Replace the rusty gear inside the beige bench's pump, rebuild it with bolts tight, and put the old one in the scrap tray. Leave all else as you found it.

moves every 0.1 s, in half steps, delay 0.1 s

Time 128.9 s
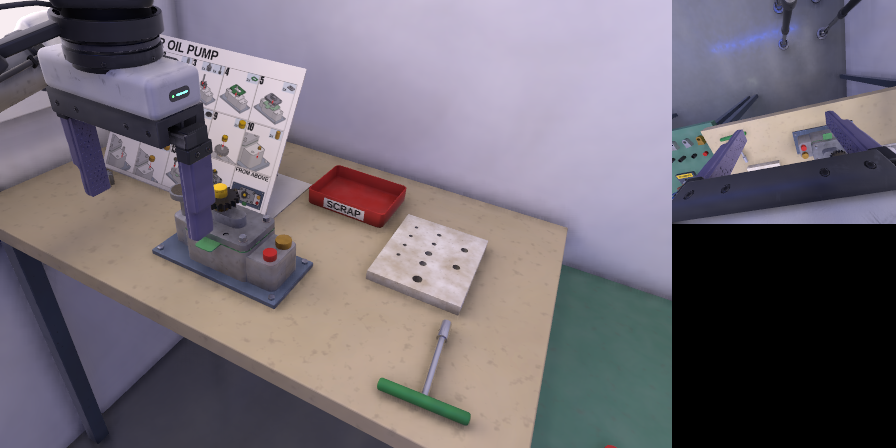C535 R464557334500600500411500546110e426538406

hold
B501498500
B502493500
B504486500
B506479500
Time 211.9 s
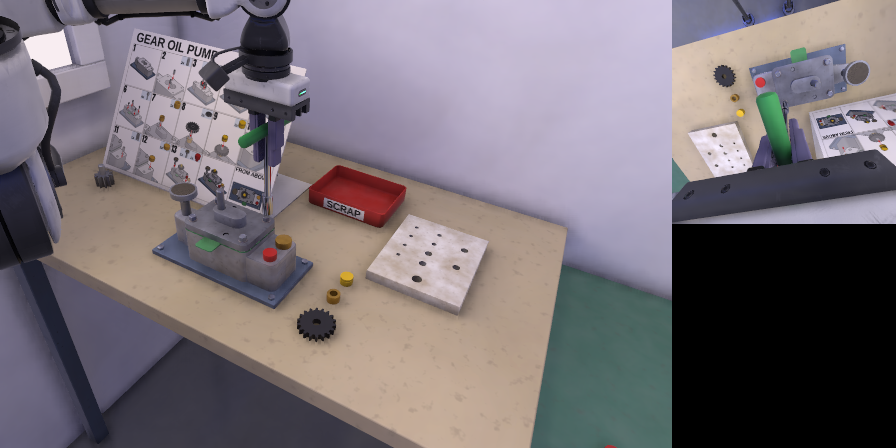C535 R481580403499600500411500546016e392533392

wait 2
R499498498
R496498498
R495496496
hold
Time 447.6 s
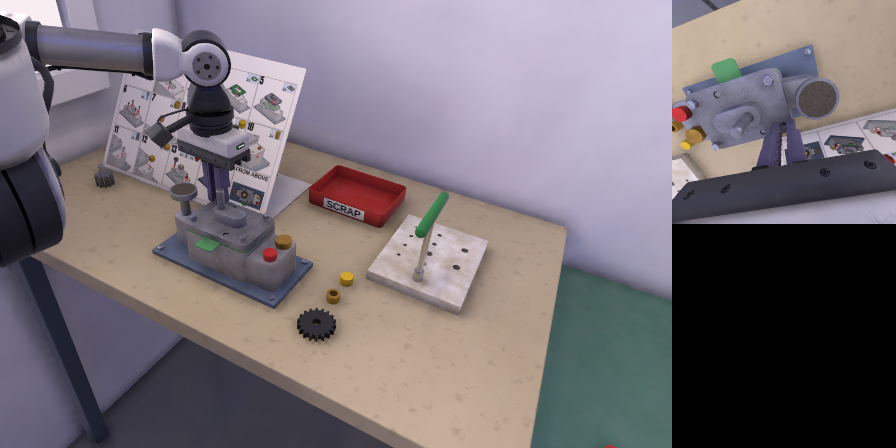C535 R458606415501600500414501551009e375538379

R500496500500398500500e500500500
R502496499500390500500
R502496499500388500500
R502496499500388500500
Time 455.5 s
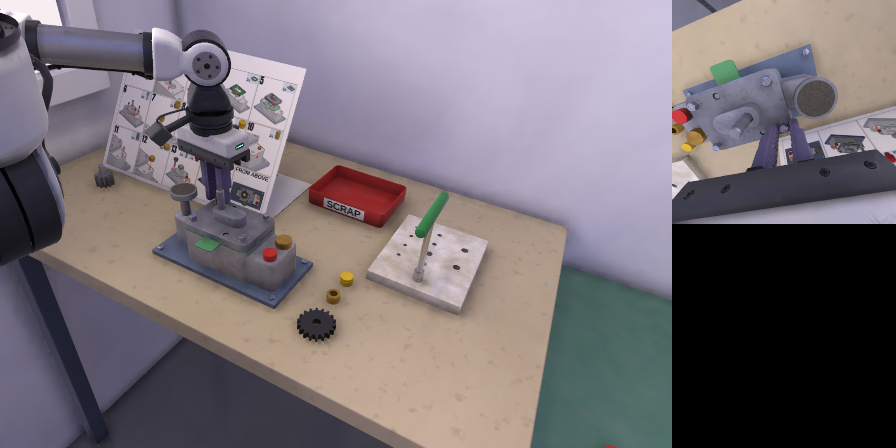C535 R458606415500600500415500553017e375538379

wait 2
R500500500
R500498500
R500496500500490500500
R500496500500466500500
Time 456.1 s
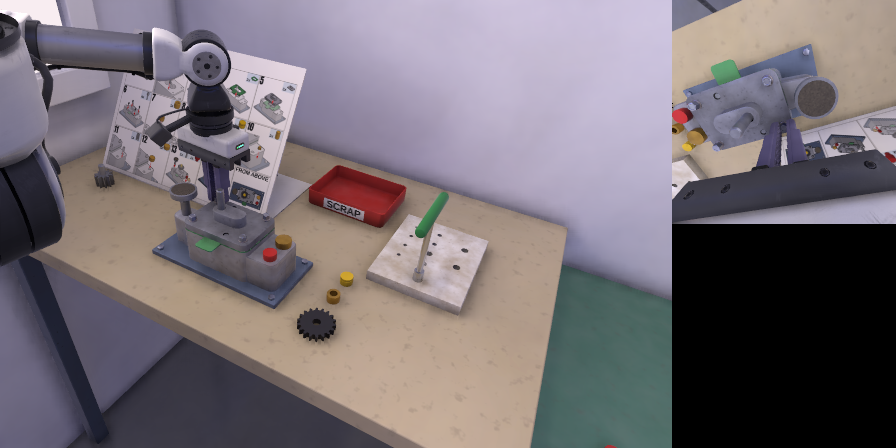C535 R458606415501600500415501553009e375538379

R500496500500438500500
R500496500500412500500e500500500
R500496500500394500500
R500496500500388500500
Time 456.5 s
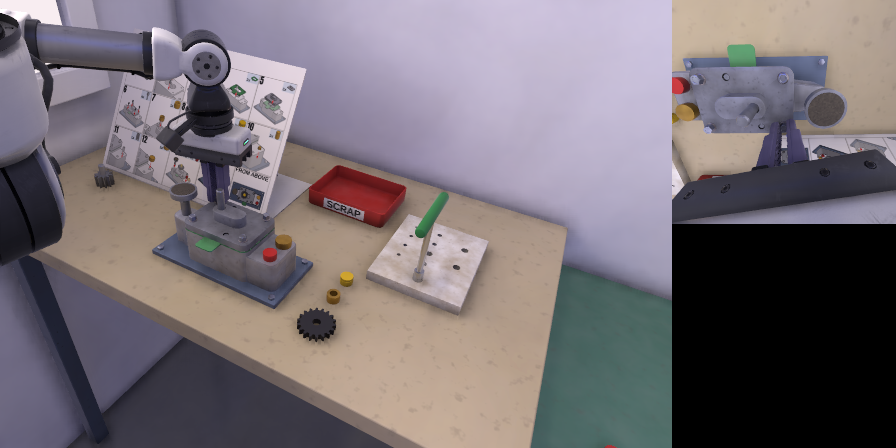C535 R458606415500600500401501517009e375538379

R501496502500388500500
R501496502500388500500
R501496502500386500500
R501496502500386500500e500500500
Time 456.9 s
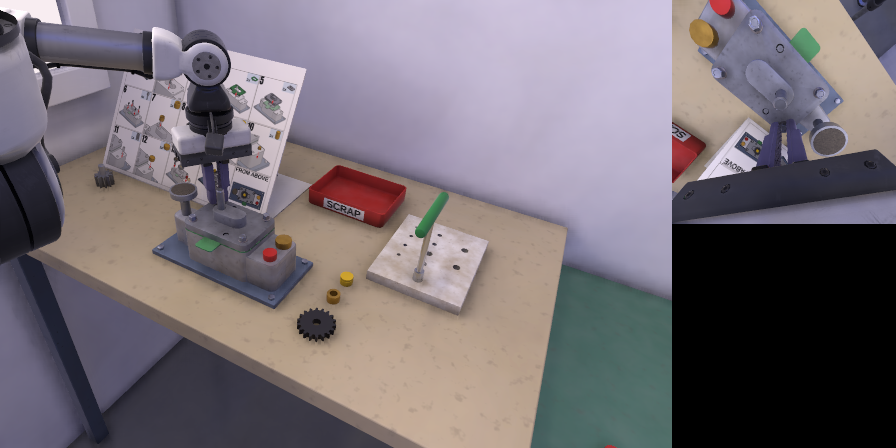C535 R458606415500600500419500442009e375537379

R501496502502388499500
R502494503502388499500
R504494502502388499500
R504494502502388499500
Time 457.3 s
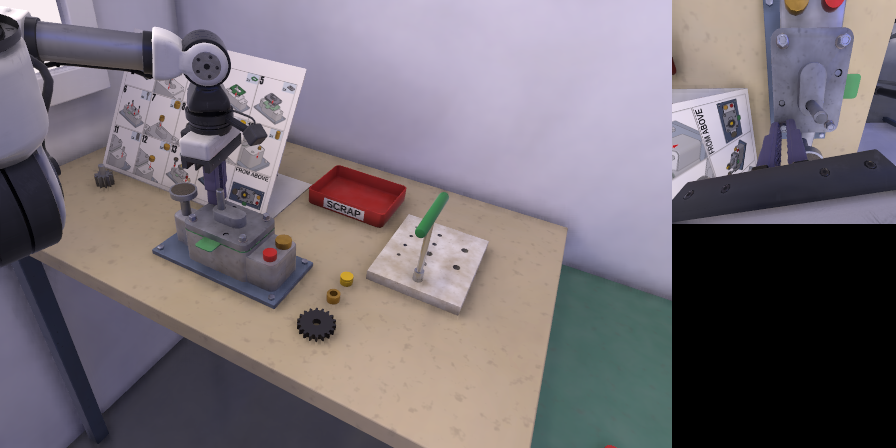C535 R458606414500600500484500401009e375536379

R504496502502388499500
R501496502502386499500
R501496502502386499500e503498501
R501496502500388500500
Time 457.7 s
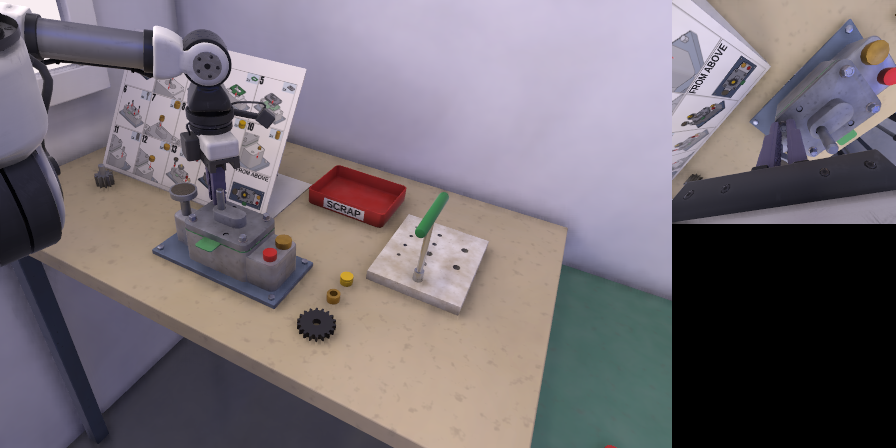C535 R458606414500600500559500420009e376535379

R501496502500388500500
R501498502502388499500
R501498502503386501500
R499498503501386502500e500498500
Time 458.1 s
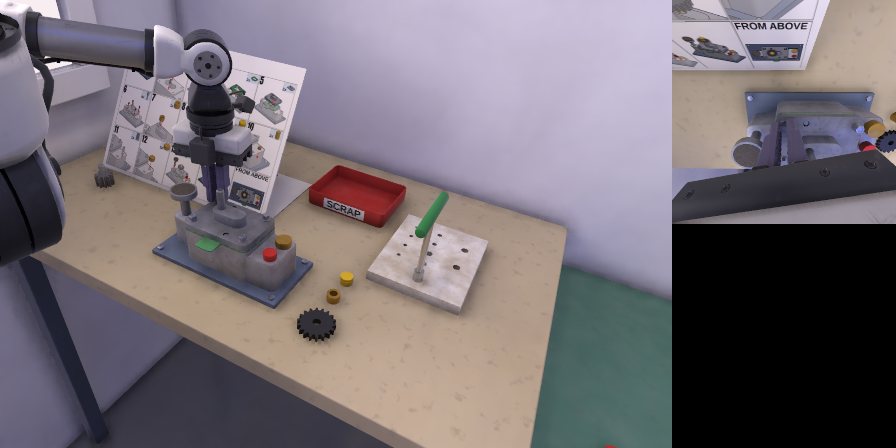C535 R458606414500600499597500476009e376534379

R499498503500388500500
R499498503500388500500
R499498503500388500500
R499498503501386502500
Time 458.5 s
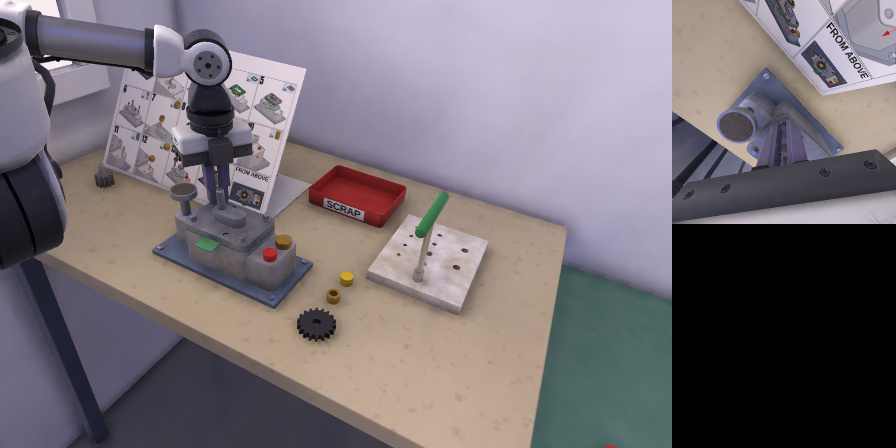C535 R458606414500600499580500561009e376533379

R499498503501394502500e500494500
R498498501501410502500
R498498501500434500500
R498498501500466500500
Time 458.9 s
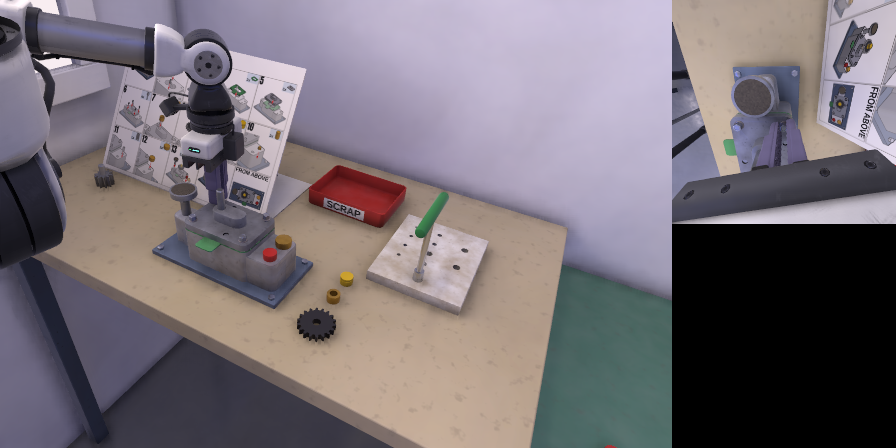C535 R458606414500600499519501598009e376532379

hold
hold
R500500500500500500500
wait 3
R500500500500500500507
hold
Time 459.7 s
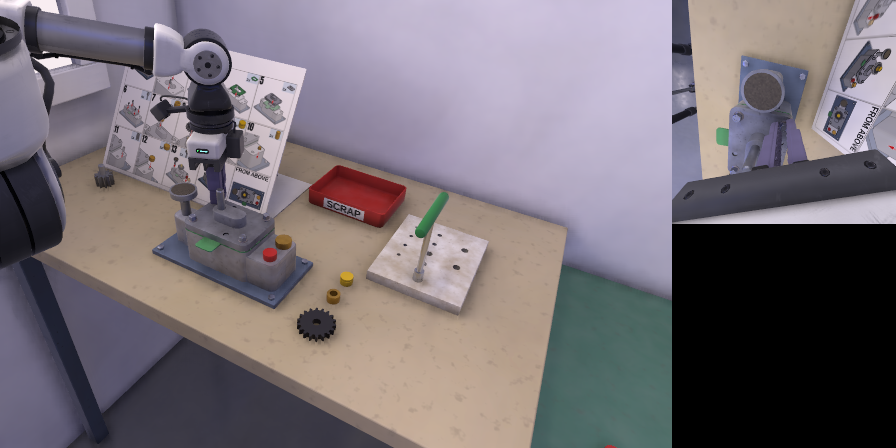C535 R458606414500600499504501600009e376532379

hold
hold
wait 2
R498500501
R498500501500516500500
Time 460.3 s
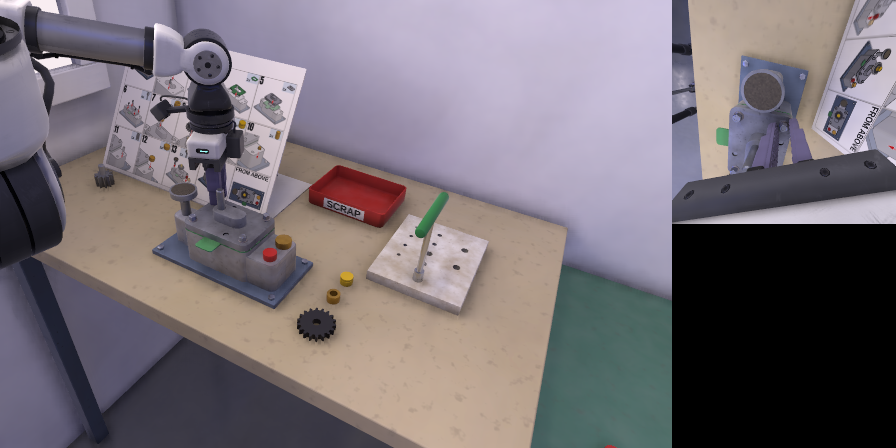C535 R458606414500600499504501600016e376532379

R498500501501542502500
R500500500500572500500
R500500500500596500500
R500500500500608500500
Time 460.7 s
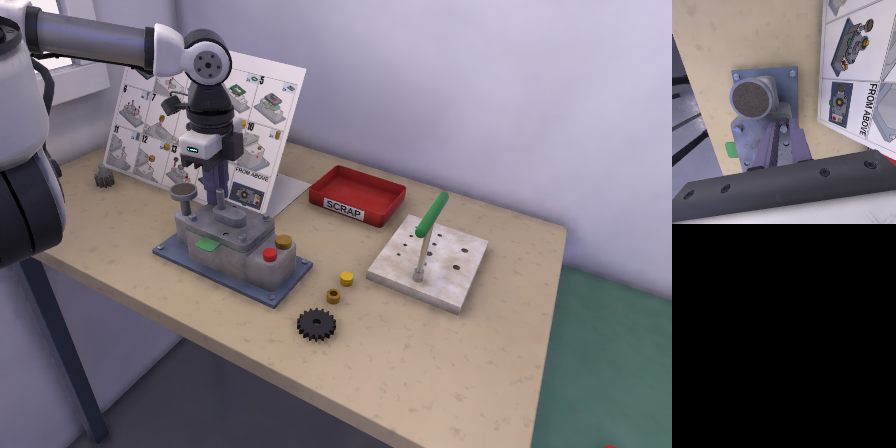C535 R458606414500600499538501592016e377532379

R500500500500612500500
R500500500500612500500
R500500500500612500500e497512499
R500500500500614500500
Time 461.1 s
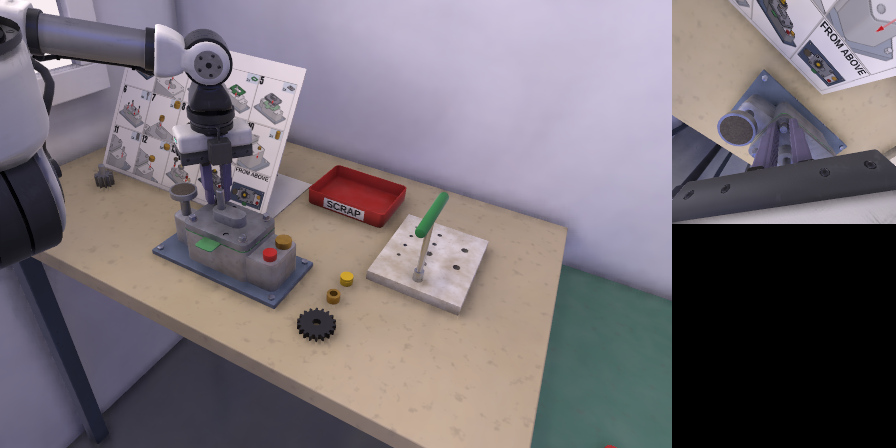C535 R458606414500600500592501539016e376533379

R500500500500614500500
R500498500500612500500
R500498500500612500500
R500500500500612500500
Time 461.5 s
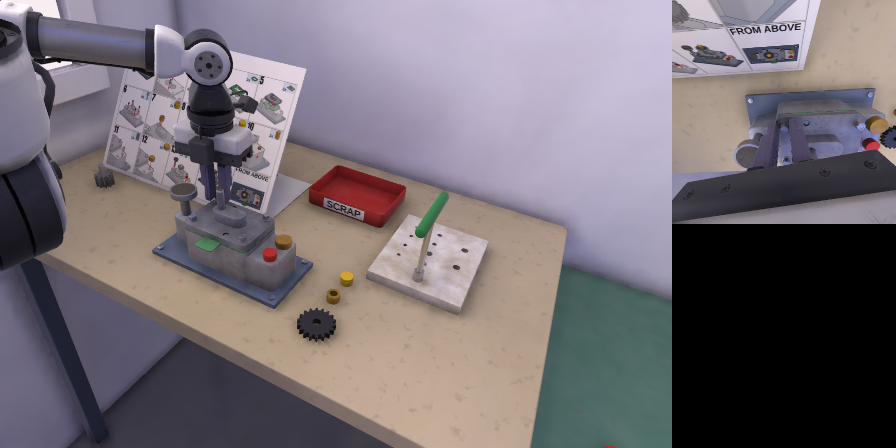C535 R458606414499600500595501470016e376534379

R500502500500612500500
R500502500499612498500
R500500500499614498500
R500498500500614500500
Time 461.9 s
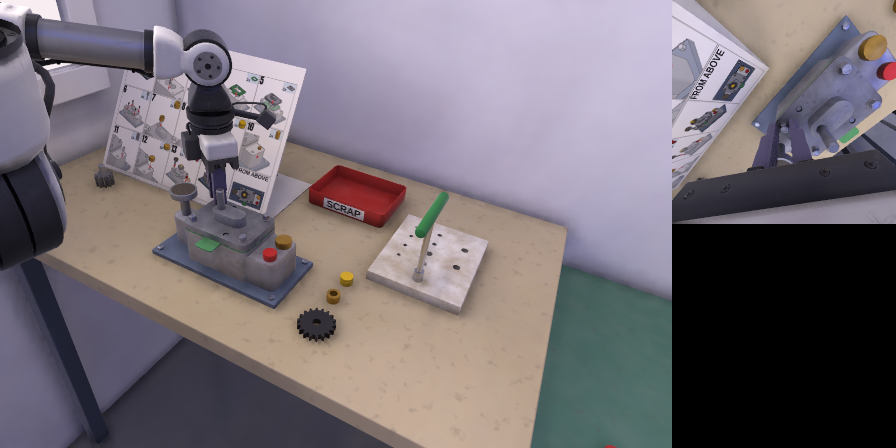C535 R458606415500600500537500407016e376535379

R500498500500612500500e497510499
R500500500500612500500
R498500501500612500500
R498502501500612500500
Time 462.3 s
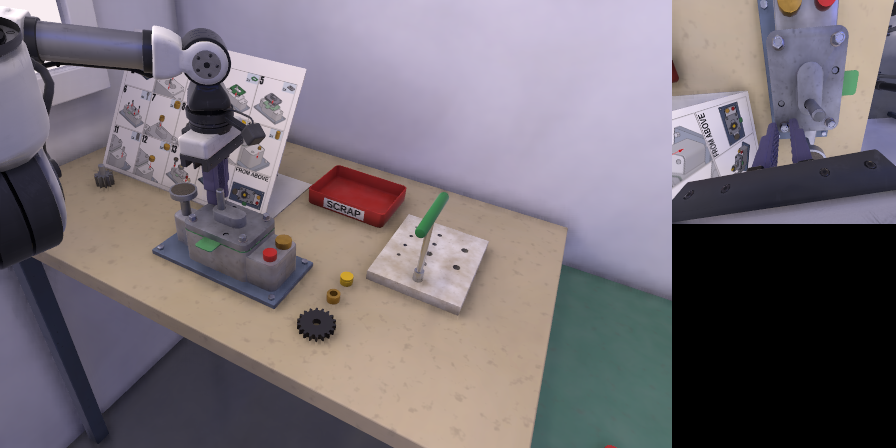C535 R458606415500600500460500409016e375537379

R501502502500612500500
R501502502500614500500
R500500500500614500500
R500500500500612500500
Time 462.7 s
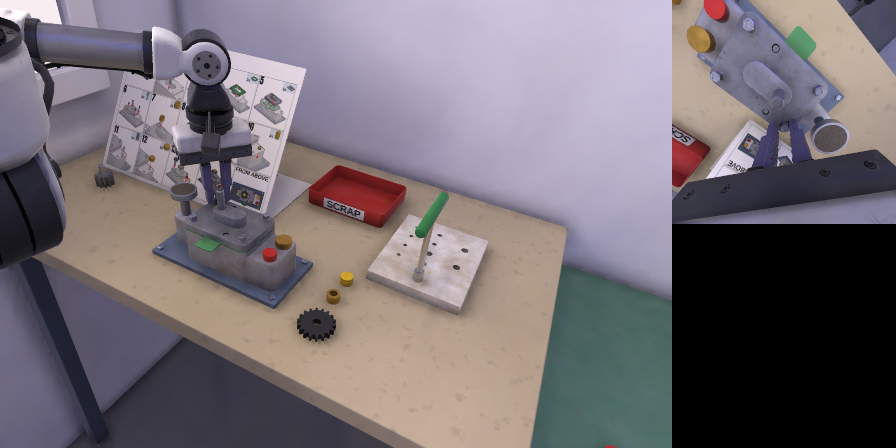C535 R458606415500600500406500465016e375537379

R502500499500612500500
R500500500500602500500
R499502498500584500500e500508500
R499502498500556500500
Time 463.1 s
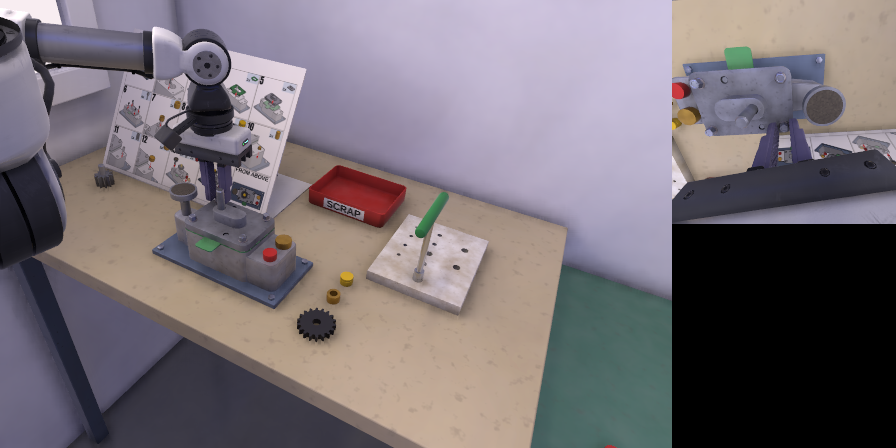C535 R458606415500600500407501538016e375538379

R500500500
hold
hold
R500500500500500500492
hold
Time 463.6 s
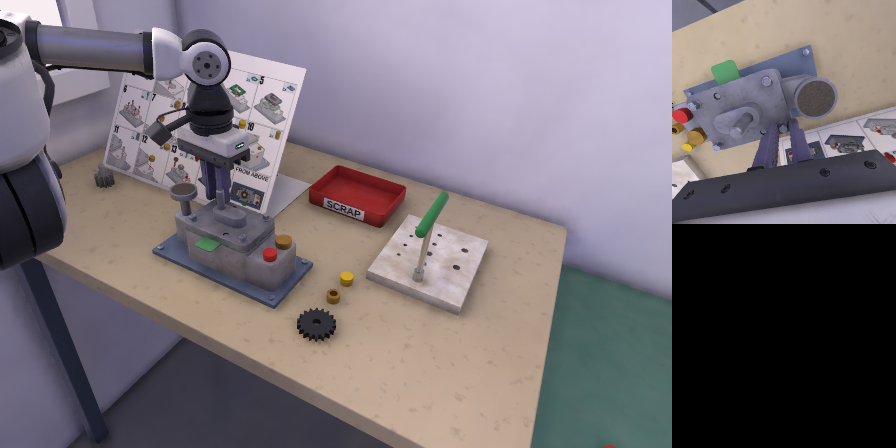C535 R458606415500600499415501553016e375539379

hold
hold
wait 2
R500498500500500500497
R500496500500484500500
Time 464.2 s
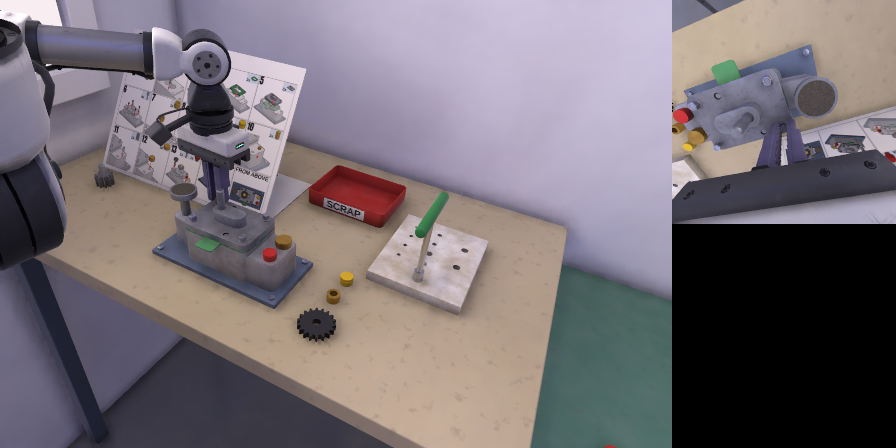C535 R458606414500600499415501553009e375539379

R500496500500458500500
R502494499500428500500
R500494500500404500500
R500494500500392500500e500496500
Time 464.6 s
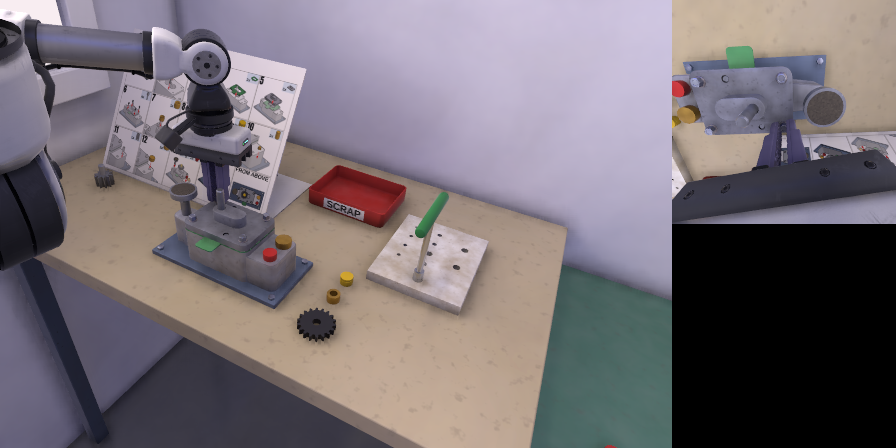C535 R458606415501600500404501529009e375538379

R500496500500388500500
R500496500500388500500
R500496500500388500500
R500496500500388500500
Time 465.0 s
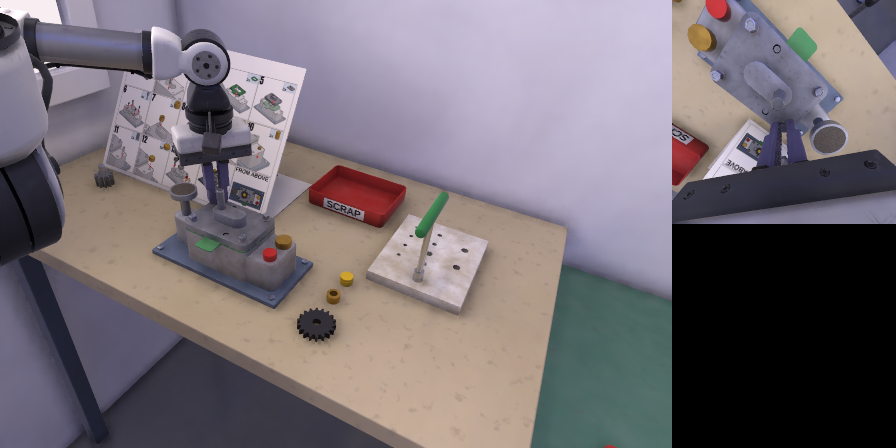C535 R458606415500600500416500445009e375537379

R502496499500386500500
R502496499500386500500e500498500
R503496501500388500500
R503496501500388500500
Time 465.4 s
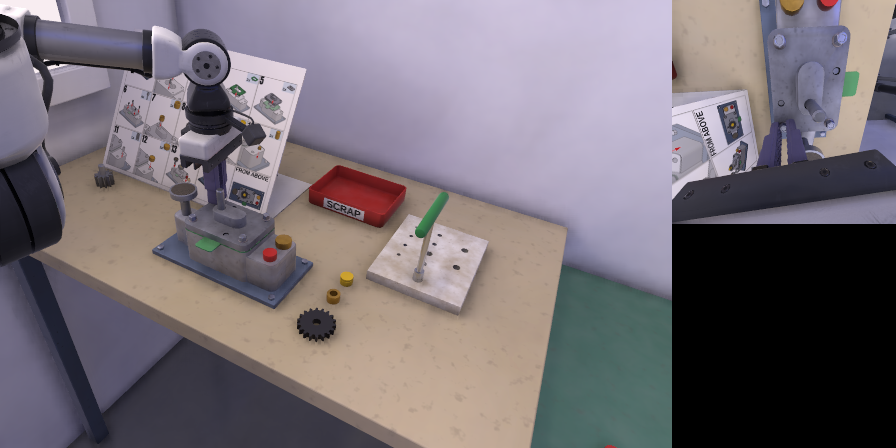C535 R458606414500600500481500402009e375536379

R503496501502388499500
R501496502502388499500
R501496502500388500500e500496500
R501496502500386500500
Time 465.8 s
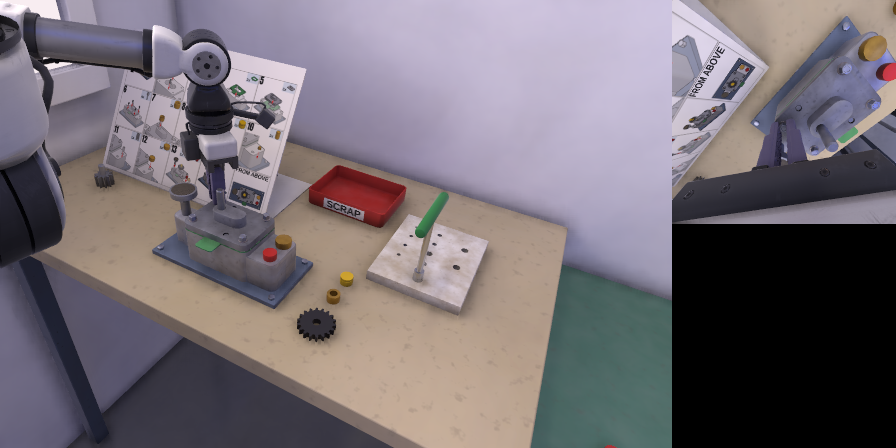C535 R458606414500600500556500417009e376535379

R504496502502386499500
R502496503503388501500
R502496503500388500500
R500496504500388500500e500496500
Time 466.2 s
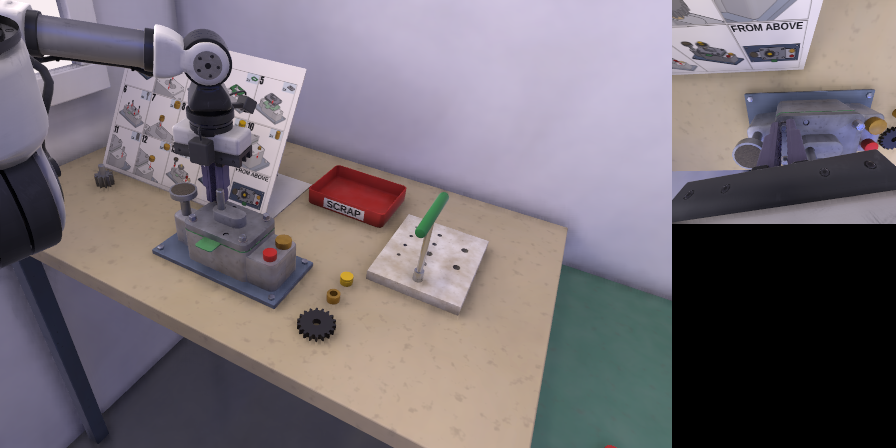C535 R458606414499600500598501482009e376534379

R500496504502386499500
R500496504503386501500
R499496503501386502500
R499496503501388502500
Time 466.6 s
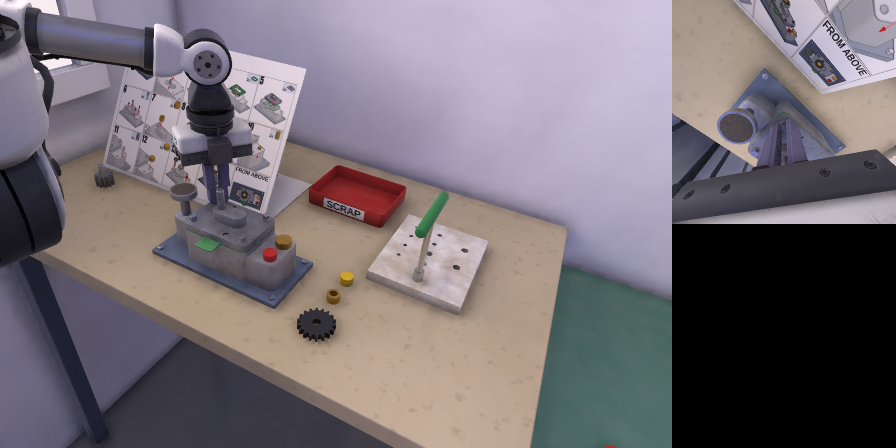C535 R458606414500600499582500558009e376533379

R499496503501388502500
R499496503501398502500e499496498
R499498503500416500500
R499498503500444500500
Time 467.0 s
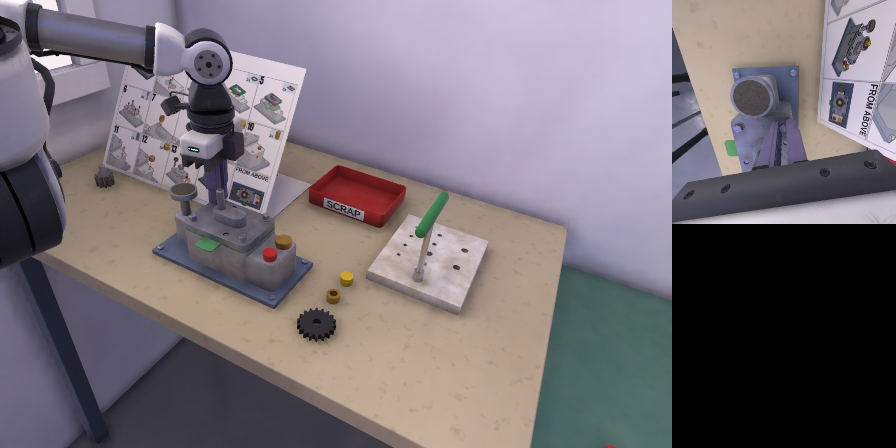C535 R458606414500600499521501598009e377531379

R498498501501474502500
hold
hold
R498498501500500500508
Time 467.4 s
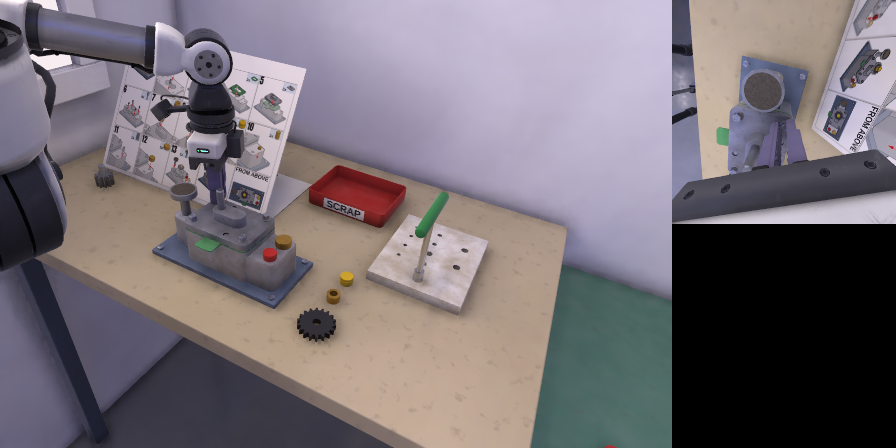C535 R458606414500600499504501600009e377530379

hold
hold
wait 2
R500500500
hold
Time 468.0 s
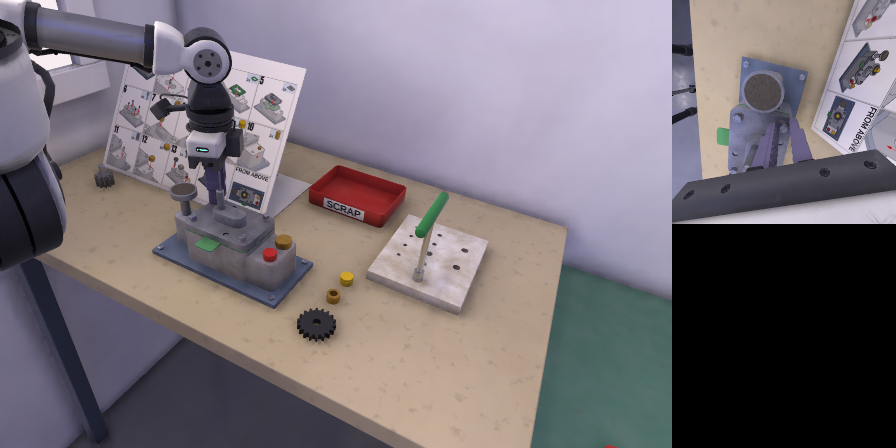C535 R458606414500600499503501600017e377530379

R500502500
R500502500500506500500
R502502499500530500500
R502500499500558500500
R500500500500584500500
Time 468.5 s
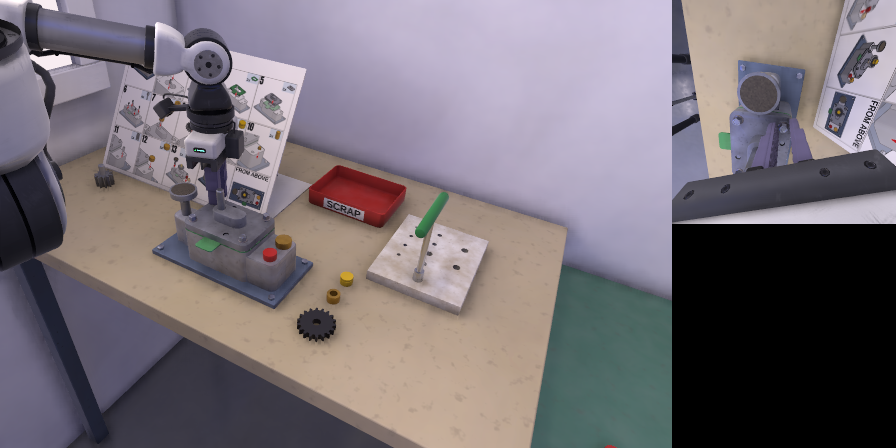C535 R458606414500600499517501599017e377531379

R500500500500602500500
R500500500500610500500
R499500498500612500500
R499500498500612500500
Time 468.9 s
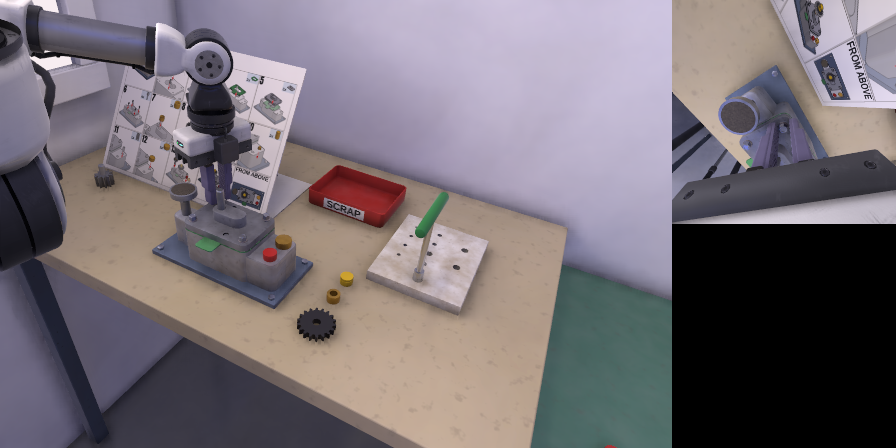C535 R458606414499600500577501564017e377532379

R500502500499614498500
R501502502499614498500
R498500501500612500500
R498498501500612500500
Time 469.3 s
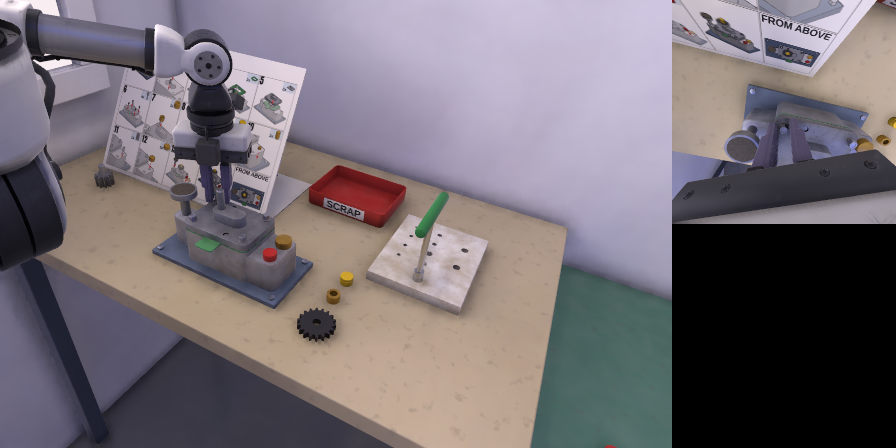C535 R458606414500600500600500499017e376533379

R500498500500612500500e497512499
R500500500500612500500
R500500500500612500500
R500500500500614500500
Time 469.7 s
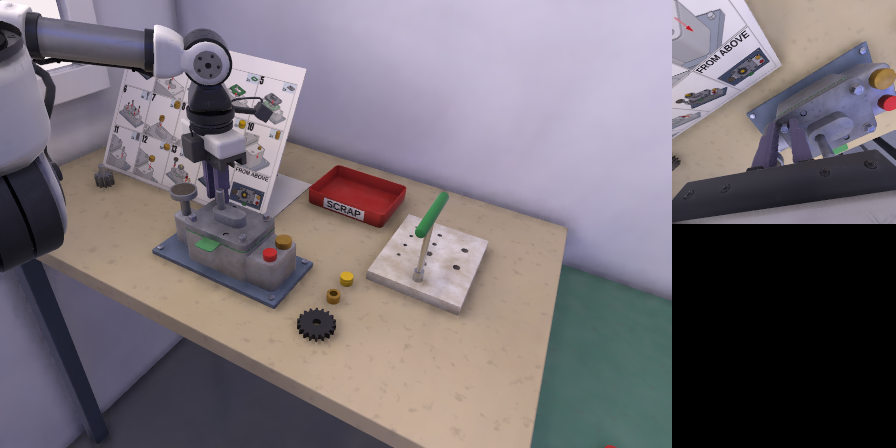C535 R458606415500600500570500429017e376535379

R500500500500614500500
R500500500500612500500
R500500500500612500500
R500500500500612500500
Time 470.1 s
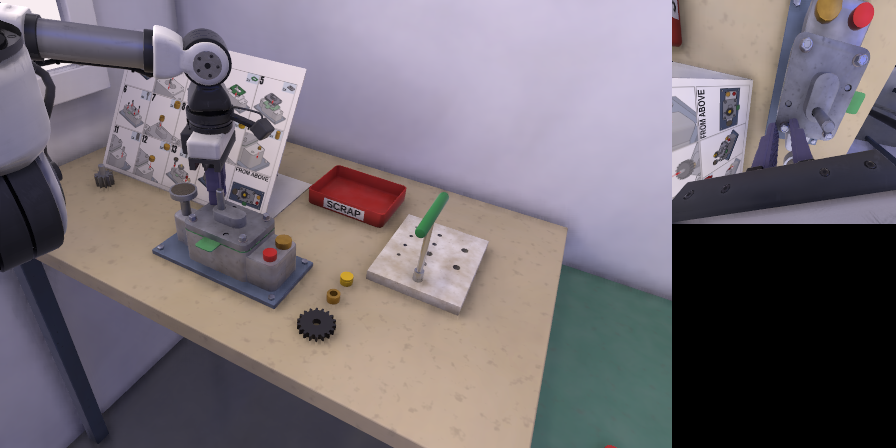C535 R458606415500600500488500401017e376535379

R500500500500612500500
R501500502500612500500
R500500500500614500500
R500500500500614500500
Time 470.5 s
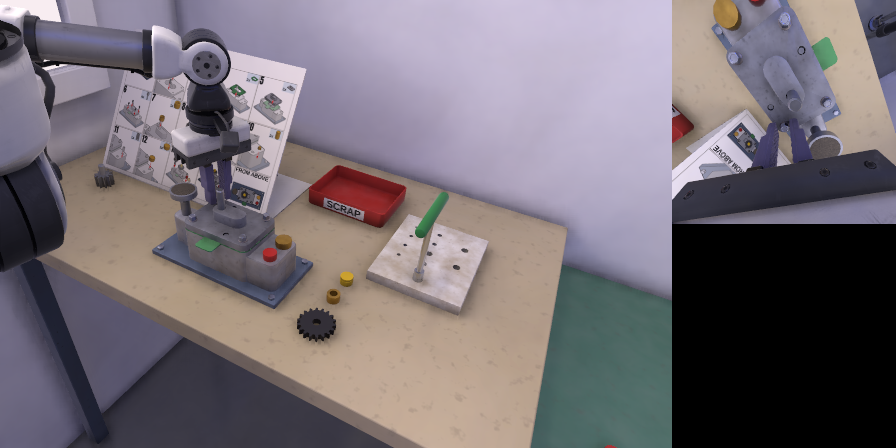C535 R458606415500600501421501439017e375536379

R499498498500612500500
R500498500500612500500e497510499
R500500500500608500500
R500502500500594500500
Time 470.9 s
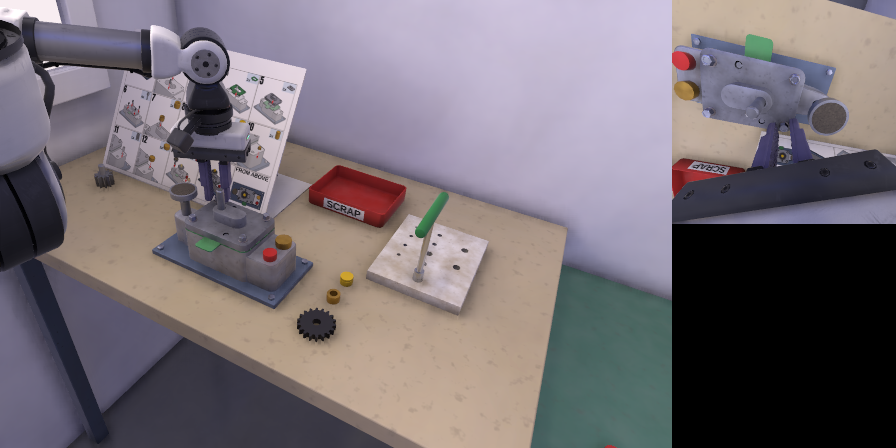C535 R458606415501600500401501513017e375537378

R500502500501572502500
R500500500501540502500
hold
R500500500
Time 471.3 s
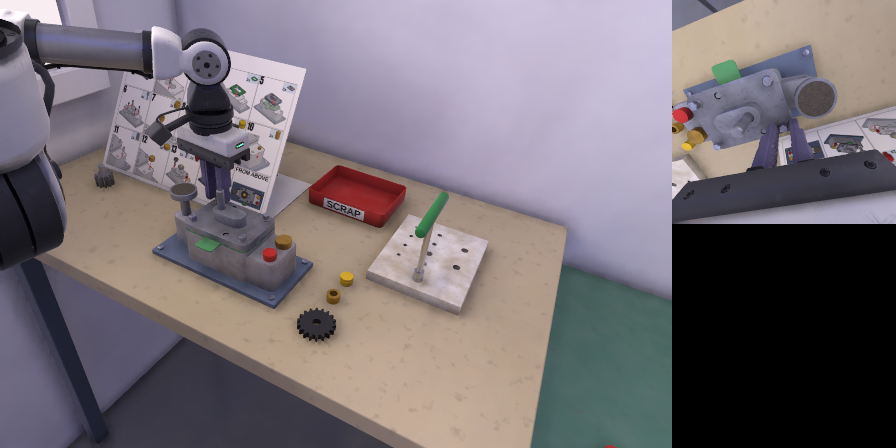C535 R458606414500600500415500553017e375538379

hold
R500500500500500500491
hold
hold
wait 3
